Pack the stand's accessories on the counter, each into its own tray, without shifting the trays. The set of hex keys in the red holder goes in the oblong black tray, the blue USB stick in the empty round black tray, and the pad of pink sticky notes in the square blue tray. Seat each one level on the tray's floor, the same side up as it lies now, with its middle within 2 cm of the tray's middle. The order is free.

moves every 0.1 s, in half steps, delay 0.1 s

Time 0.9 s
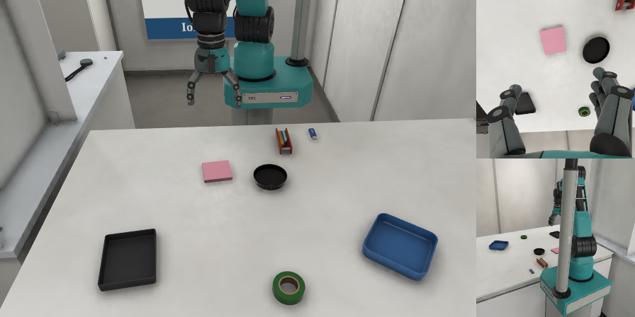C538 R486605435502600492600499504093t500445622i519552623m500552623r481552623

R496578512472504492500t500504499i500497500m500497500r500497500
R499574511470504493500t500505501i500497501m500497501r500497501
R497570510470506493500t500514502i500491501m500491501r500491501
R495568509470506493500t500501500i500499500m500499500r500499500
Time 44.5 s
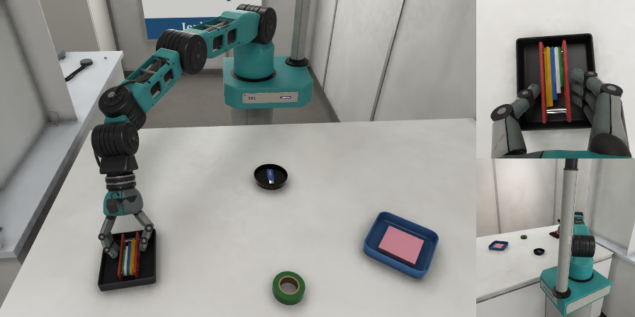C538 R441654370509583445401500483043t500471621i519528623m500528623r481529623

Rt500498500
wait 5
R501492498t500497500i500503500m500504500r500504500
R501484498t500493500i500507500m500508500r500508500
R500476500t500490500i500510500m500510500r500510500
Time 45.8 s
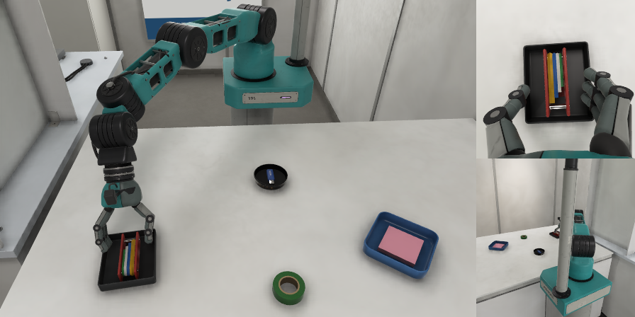C538 R442646370509583445401500483076t500454622i519545623m500546623r481546624

R503448513t500488500i500510500m500511499r500510499
R503446520t500486500i500508501m500508501r500511500
R505446525t500490500i500508500m500508500r500508500
R505450530
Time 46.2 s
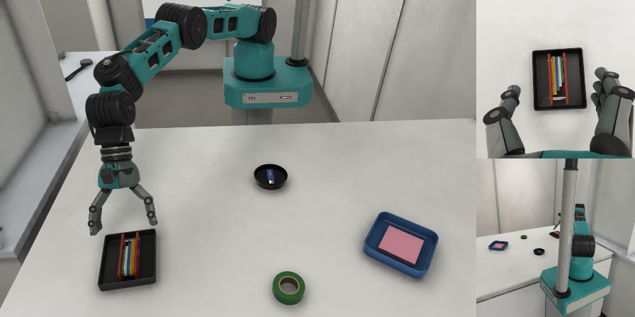C538 R442636373509583445401500483101t500442622i519557623m500558623r481558623

R507454535t500498500r500501500
R511458540
R516462542
R518470543
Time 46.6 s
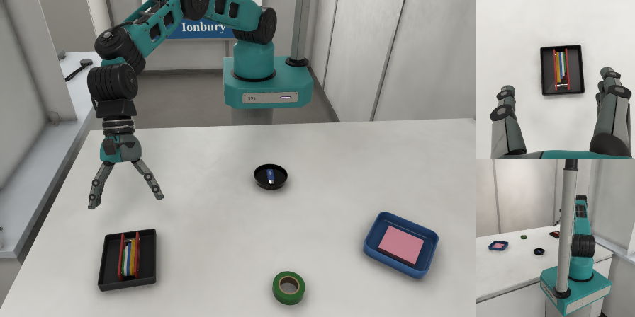C538 R444625380509583444401500483106t500436622i519563623m500563623r481563623

R517476541
R514484534
R509490530
R507492522
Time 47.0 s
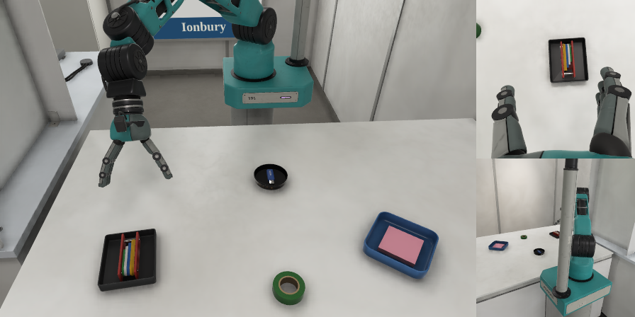C538 R447620389509583444401500483106t500436622i519563623m500563623r481563623

R505494516
hold
hold
hold
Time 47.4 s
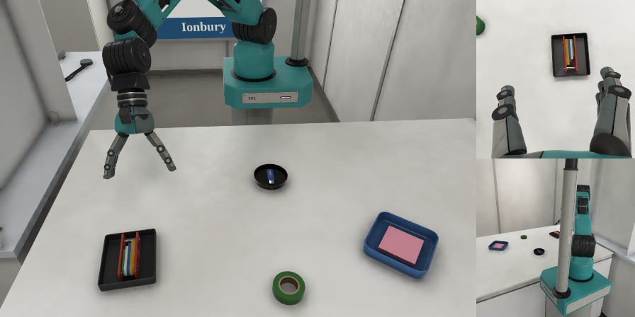C538 R448619392509583445401500483106t500436622i519563623m500563623r481563623

hold
hold
hold
hold
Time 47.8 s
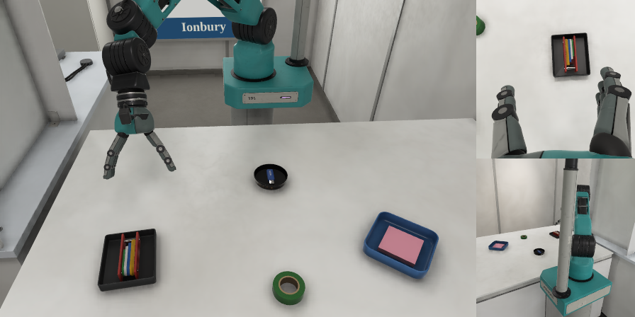C538 R448619392509583445401500483106t500436622i519563623m500563623r481563623

hold
hold
hold
hold
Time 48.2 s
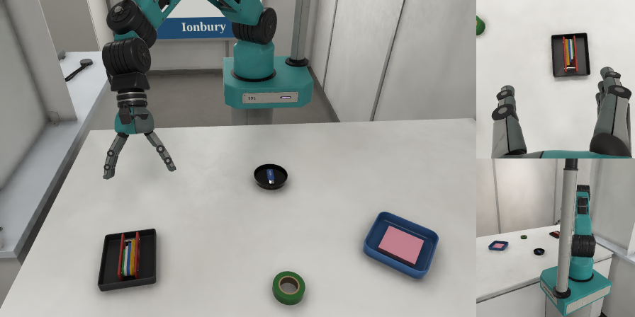C538 R448619392509583445401500483106t500436622i519563623m500563623r481563623

done
